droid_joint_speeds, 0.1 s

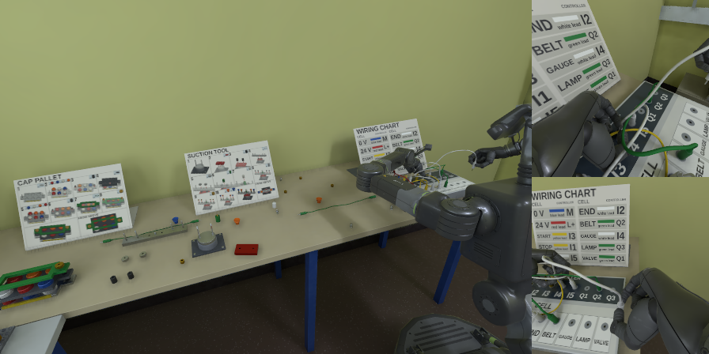R joints 93 87 -73 111 -75 46 -142, 508 -318 901, 5 64 -77, 100 -8 0, 2, tips 18 33 107, 19 56 108, 7 45 62, -10 43 56, -22 42 51. L joints 102 18 -90 81 93 -38 44, 576 -123 848, -28 -53 -80, -87 49 -2, 0, tips 20 -34 106, 19 -55 107, 7 -44 70, -10 -41 62, -21 -40 56. Torso joints 142. Base. Camera -426 847 1496, 88 -14 -46, -19 -98 -6

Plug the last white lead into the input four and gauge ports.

[0.00, -0.02, 0.00, 0.02, -0.04, -0.01, 0.05, 1.00, 0.000, 0.000, 0.000, 0.000, 0.000, 0.000, 0.000, 0.000, 0.000, 0.000, 0.000, 0.000, 0.000, 0.000, 0.000, 0.03, 0.00, 0.02, 0.01, 0.02, -0.03, 0.01, 1.00, 0.000, 0.030, 0.010, 0.000, -0.050, 0.010, 0.001, -0.001, 0.020, 0.001, 0.007, 0.019, -0.003, 0.010, 0.012, 0.000, 0.000, 0.000, 0.00]
